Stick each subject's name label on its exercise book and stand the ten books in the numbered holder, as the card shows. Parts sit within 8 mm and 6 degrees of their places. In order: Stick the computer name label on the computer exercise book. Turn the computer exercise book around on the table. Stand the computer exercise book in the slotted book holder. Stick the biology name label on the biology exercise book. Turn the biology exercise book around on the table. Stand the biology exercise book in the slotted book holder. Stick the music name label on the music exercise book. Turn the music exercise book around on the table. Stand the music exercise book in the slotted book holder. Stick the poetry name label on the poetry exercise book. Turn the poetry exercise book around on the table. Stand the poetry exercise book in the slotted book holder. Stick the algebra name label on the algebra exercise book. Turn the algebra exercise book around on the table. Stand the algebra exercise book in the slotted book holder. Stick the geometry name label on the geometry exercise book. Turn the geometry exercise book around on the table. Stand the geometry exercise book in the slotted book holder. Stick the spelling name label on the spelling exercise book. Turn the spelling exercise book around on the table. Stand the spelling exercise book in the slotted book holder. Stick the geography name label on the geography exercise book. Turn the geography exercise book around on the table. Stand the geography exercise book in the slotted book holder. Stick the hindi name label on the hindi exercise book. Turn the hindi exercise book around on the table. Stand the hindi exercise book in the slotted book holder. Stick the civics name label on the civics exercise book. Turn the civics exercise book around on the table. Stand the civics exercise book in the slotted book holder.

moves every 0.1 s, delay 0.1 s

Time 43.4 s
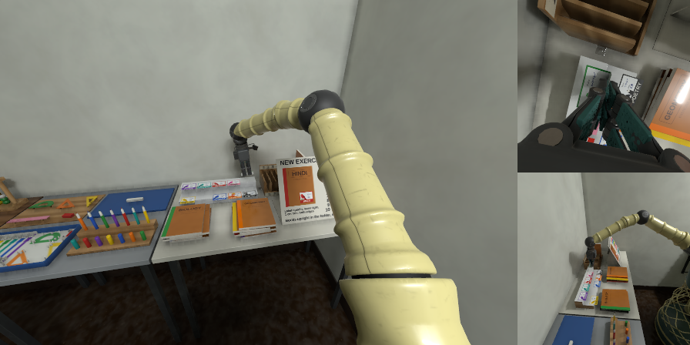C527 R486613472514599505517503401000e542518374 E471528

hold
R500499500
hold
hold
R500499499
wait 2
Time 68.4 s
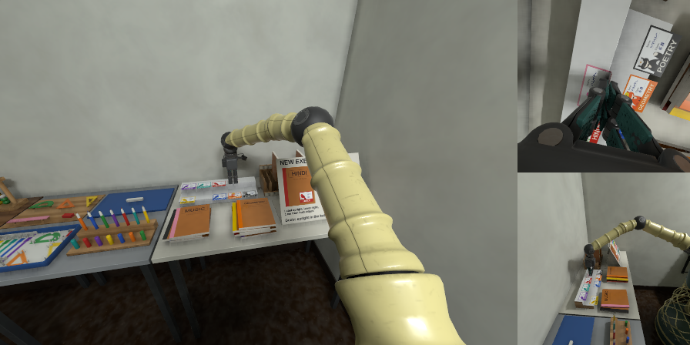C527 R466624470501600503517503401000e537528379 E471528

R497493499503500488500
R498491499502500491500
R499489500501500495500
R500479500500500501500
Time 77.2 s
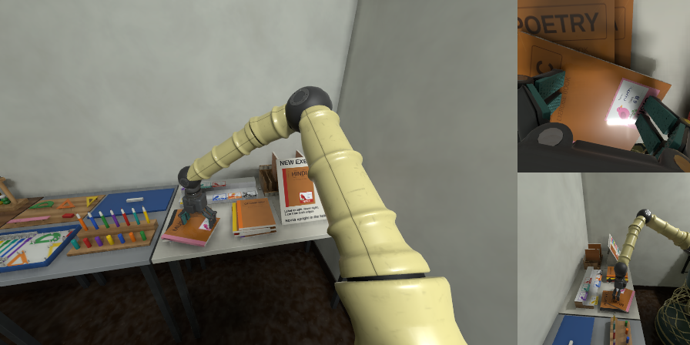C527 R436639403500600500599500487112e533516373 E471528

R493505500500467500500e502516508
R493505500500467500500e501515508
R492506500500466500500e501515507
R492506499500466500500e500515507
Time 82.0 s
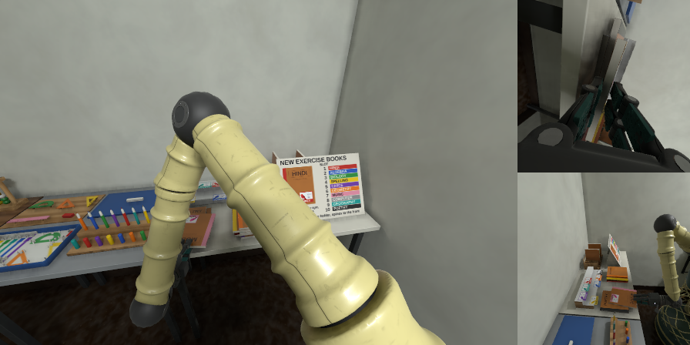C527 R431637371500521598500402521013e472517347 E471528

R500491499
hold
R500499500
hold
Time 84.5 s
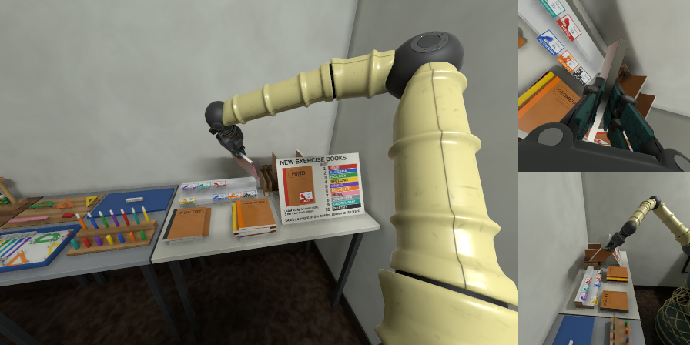C527 R482566434516578561569448549010e580493352 E471528

R537468533491507506500e519512502
R536469532491506506500e514511503
R537469530491506506500e511509503
R540469529491507506500e508508504
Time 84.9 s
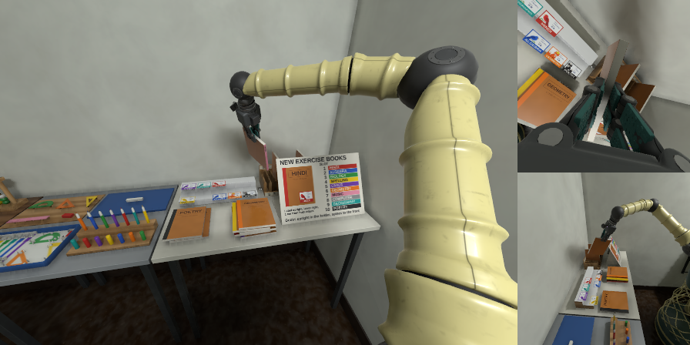C527 R498552448513588546579463549010e589498353 E471528

R542470529492507506500
R543472528493508506500
R544474526493509506500
R544475524494509505500e498507507
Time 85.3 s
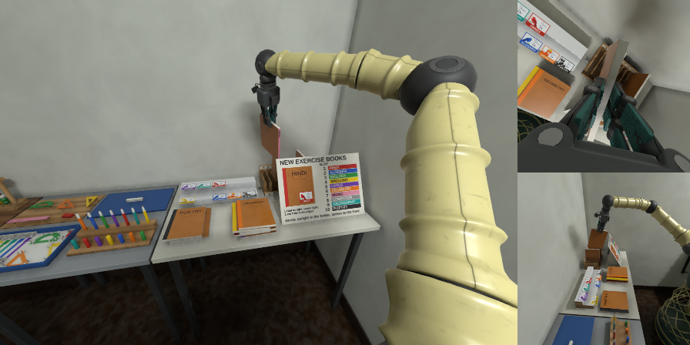C527 R516540461507595531587478544010e592502354 E471528

R546479523496510505500e500508507
R549483522497511505500e500506506
R551486522496512505500e497507508
R549491523496512504500e490509512
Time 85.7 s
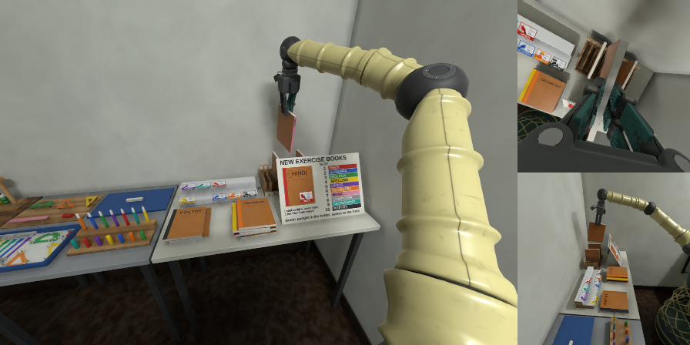C527 R537531471503598522594490532010e591505356 E471528

R541506526495510502500e481513518
R532521527493508501500e474519524
R516533522494505500500e477520523
R503538515496502498500e485519517
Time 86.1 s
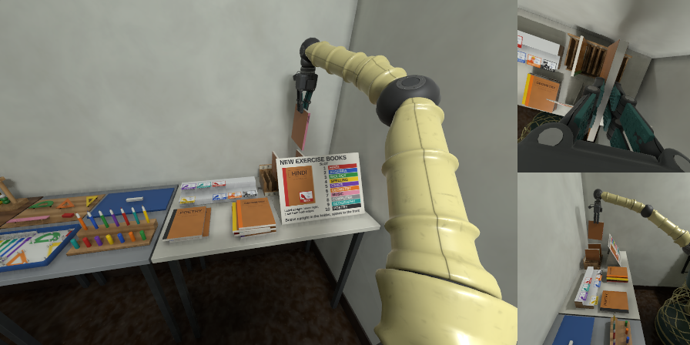C527 R556533483499599512598498518010e584511364 E471528

R498537509497500498500e492517514
R497534506497500499500e496515512
R498536505497500499500e499515510
R498536505497500499500e499515510
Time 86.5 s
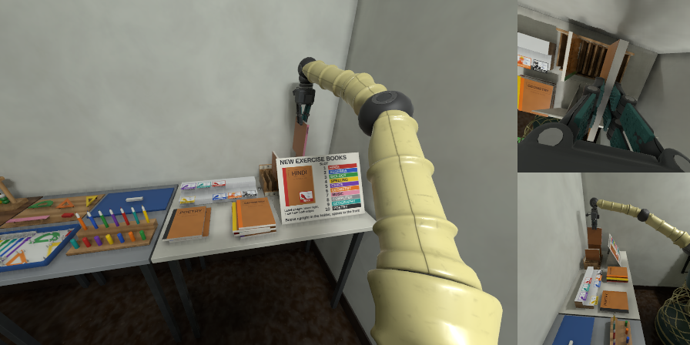C527 R557549488501600506599498516010e580519370 E471528

R498533505498500500500e499513509
R498527504499500500500e499511507
R498515501e499507505
Re498503503
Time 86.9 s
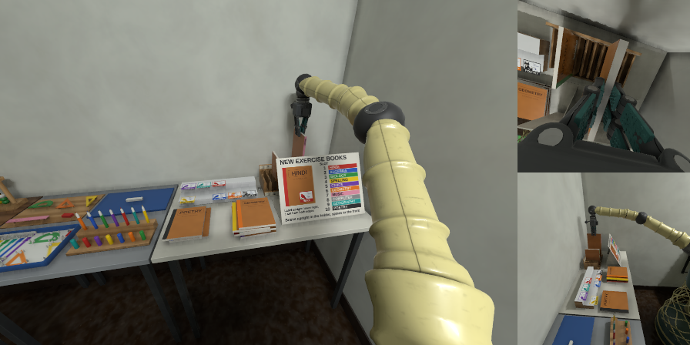C527 R557564490502600502599498517010e580525373 E471528

hold
R499497498500500500500
hold
R500499499499500500500
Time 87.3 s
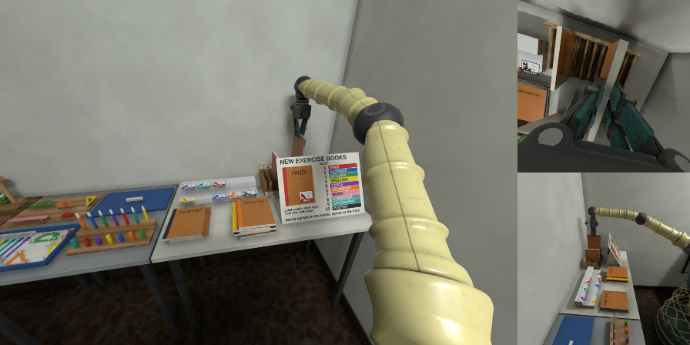C527 R556565491502600502599498517010e580525373 E471528

R500505499
R499518499
R500529500
R500532501501500500500
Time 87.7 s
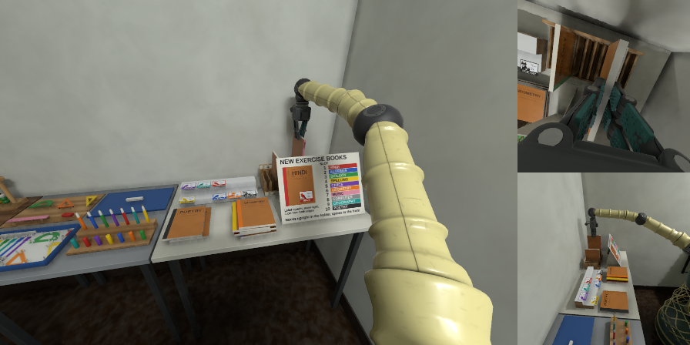C527 R556569491502600501599498517010e581526373 E471528

R499532502502500501500e516510501
R499530501e514511502
R500528501e508511502
R500524501
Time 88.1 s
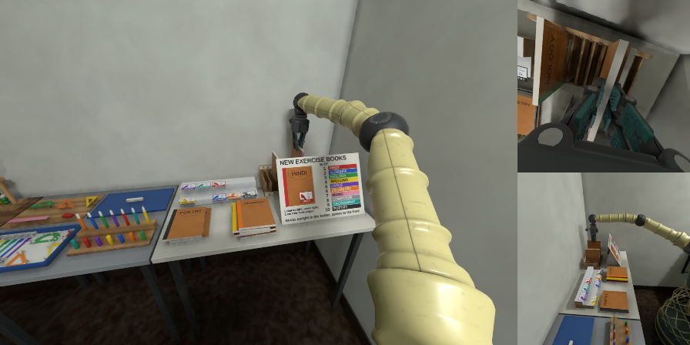C527 R556585491501600502599498517010e586532374 E471528

R499520500
R499517500500500499500
R499513500499500499514
R499506500499500500506
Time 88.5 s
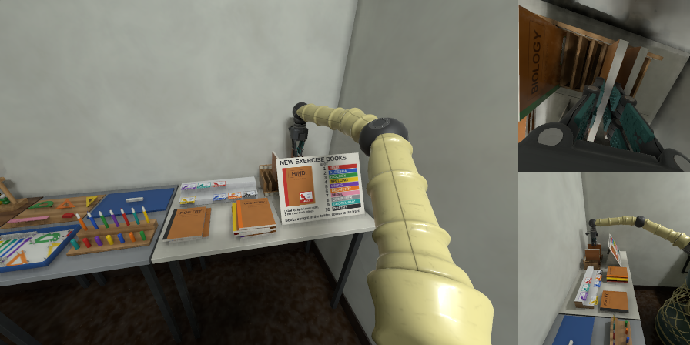C527 R556595492502600502599498517010e587535375 E471528

R500500499
hold
hold
hold
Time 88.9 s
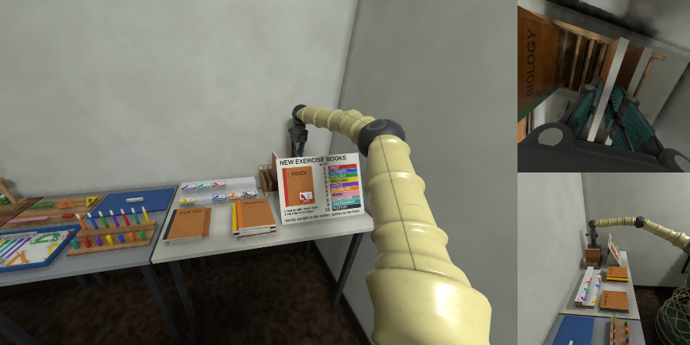C527 R556596492502600501599498517017e587536375 E471528

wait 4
R499498499
hold
hold
R500499499
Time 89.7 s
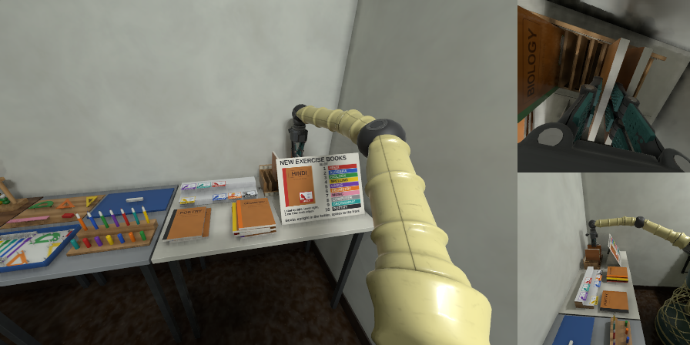C527 R556596492502600501599498517016e587536375 E471528

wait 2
Re503507502
Re507513502
Re507514503
Re506514503
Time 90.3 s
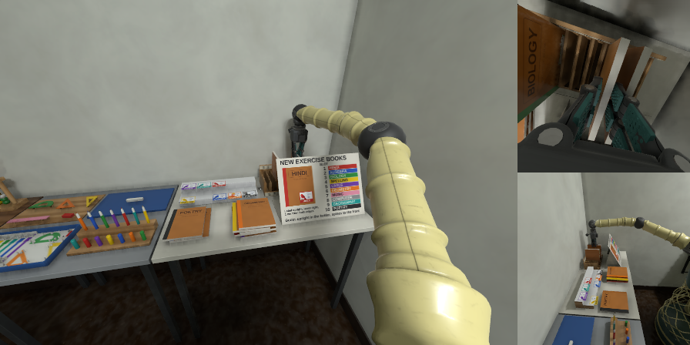C527 R557596492502600501599498517017e588539376 E471528

Re505514503
Re505514503
Re504512502
hold
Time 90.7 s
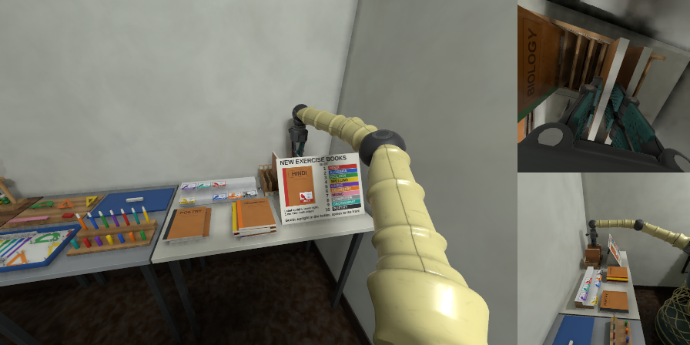C527 R557596492502600501599498517017e591545376 E471528

hold
hold
R498484499
R496469498
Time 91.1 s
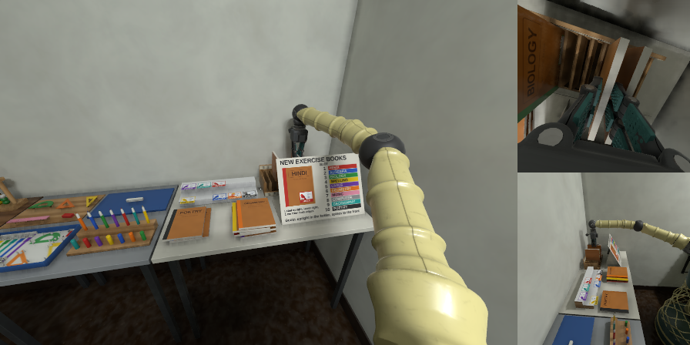C527 R556596492502600501599498517017e591546377 E471528

R487457494500496499500
R476456490501492498509e491483497
R460473485503486497500e497488498
R447495481503480496500e499492497
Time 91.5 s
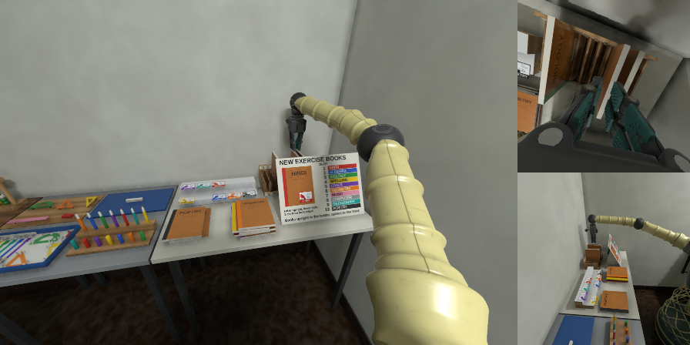C527 R551580490502600502597497522020e587539376 E471528

R443507480503477495500e497495499
R444511480503475495513e495496500
R446516477503472494500e495498501
R446520474503468493500e495499502
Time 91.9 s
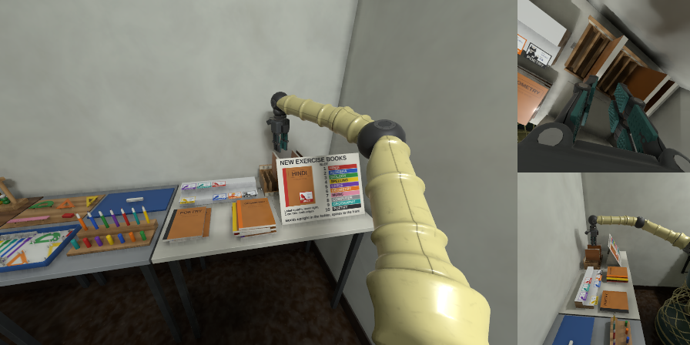C527 R528581482508599509584488553037e586536375 E471528

R450524474502465492500e494502503
R455527475502464490500e492502503
R458529472502463489500e493502503
R459529467501462490500e496502502
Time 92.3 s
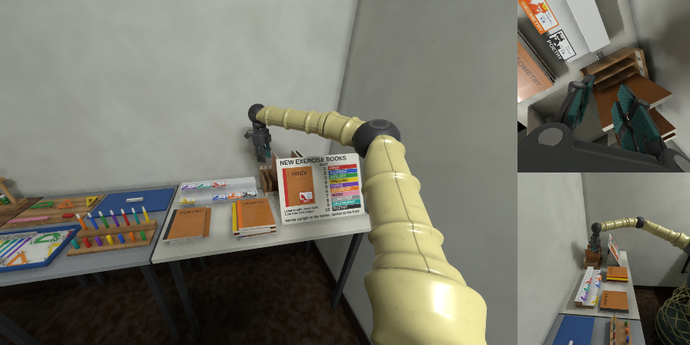C527 R506592472515597518545477586039e583536376 E471528

R462530464502463492500e503504500
R468532464505466497500e514508498
R484536466507476507500e536519494
R500538470506487515500
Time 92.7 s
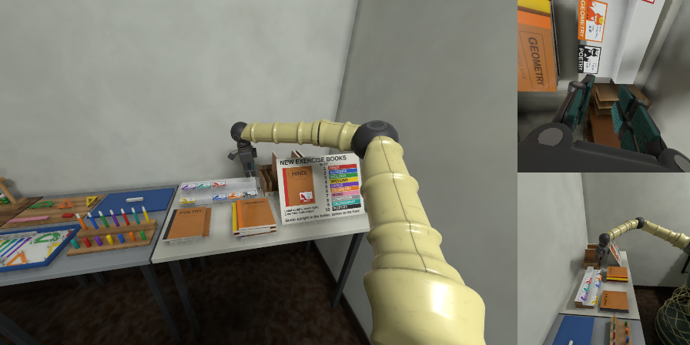C527 R490605457513594532490469595039e585538377 E471528

R507535479504495513500
R504529489501499507500
R500516495
hold
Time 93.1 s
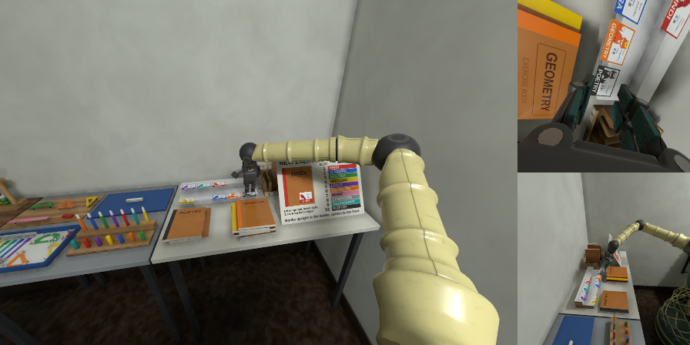C527 R489620447495592539484461591039e599546373 E471528

R501499499
hold
hold
hold
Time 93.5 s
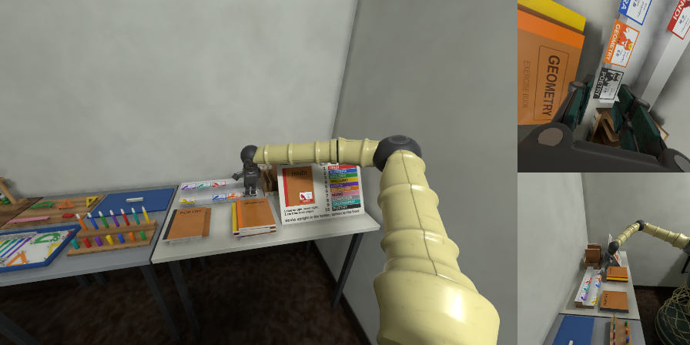C527 R490622447494592538485461591039e600547373 E471528

R500509504
R500521509e497511504
R500526510
R500522508
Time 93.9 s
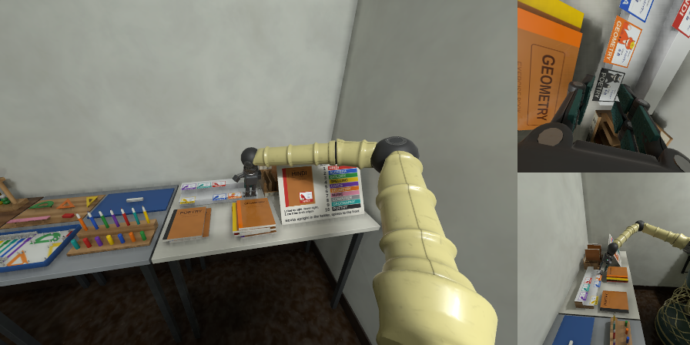C527 R490626449494592538485461591038e599549374 E471528

R499515506
R499511505
R499507505
R499502505
